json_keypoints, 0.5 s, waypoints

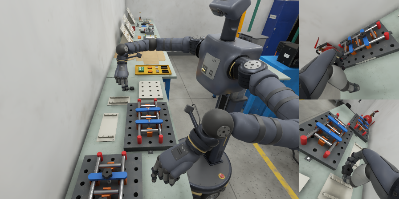R 571 -152 992, 0 0 -100, 26 97 -1, 28, tips 15 25 124, 23 68 125, 7 68 125, -10 42 56, -22 41 51. L 551 466 1032, 0 0 -100, -100 0 0, 54, tips 15 0 124, 15 -94 126, 6 -43 74, -10 -40 66, -22 -39 59. Base. Camera 698 717 1504, -25 -78 -57, -95 30 1
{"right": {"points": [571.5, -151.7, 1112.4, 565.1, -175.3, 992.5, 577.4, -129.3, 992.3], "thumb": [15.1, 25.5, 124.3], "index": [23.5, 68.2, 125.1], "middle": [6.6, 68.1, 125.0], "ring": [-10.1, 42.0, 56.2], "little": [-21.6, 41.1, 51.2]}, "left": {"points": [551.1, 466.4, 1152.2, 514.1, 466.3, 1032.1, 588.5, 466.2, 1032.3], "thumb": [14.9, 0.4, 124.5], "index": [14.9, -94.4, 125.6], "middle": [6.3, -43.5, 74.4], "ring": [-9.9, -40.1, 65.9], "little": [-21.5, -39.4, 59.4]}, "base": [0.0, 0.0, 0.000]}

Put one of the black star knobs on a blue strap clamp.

{"right": {"points": [524.1, 41.3, 1112.4, 522.6, 25.1, 992.4, 525.1, 57.9, 992.4], "thumb": [16.0, 39.2, 120.5], "index": [22.5, 60.7, 123.4], "middle": [6.4, 62.3, 122.5], "ring": [-10.4, 42.5, 56.0], "little": [-21.3, 41.2, 51.0]}, "left": {"points": [551.3, 466.8, 1152.3, 514.5, 466.6, 1032.3, 588.6, 466.5, 1032.4], "thumb": [14.9, 0.3, 124.5], "index": [14.9, -94.6, 125.6], "middle": [6.4, -43.6, 73.8], "ring": [-10.0, -40.1, 65.9], "little": [-21.2, -39.3, 58.8]}}
